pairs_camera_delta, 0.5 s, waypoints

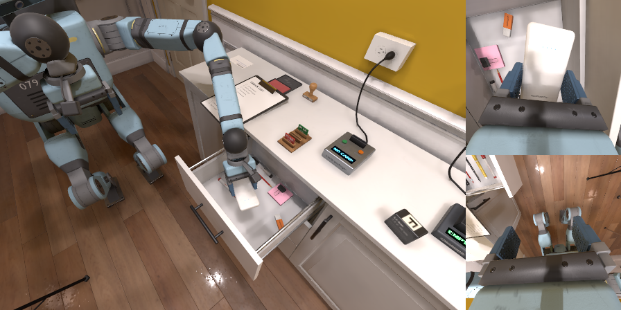R -325 -91 507, 2 63 78, -79 49 -37, 94. L 33 107 730, 15 86 48, -95 26 -17, 67. Camera 818, -2 -63 -78

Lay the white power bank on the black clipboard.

R: position x=+0 y=+0 z=+1 | L: position x=-13 y=-163 z=+27 rotation rx=+1.9 ry=+20.0 rz=+25.0 grip=-10
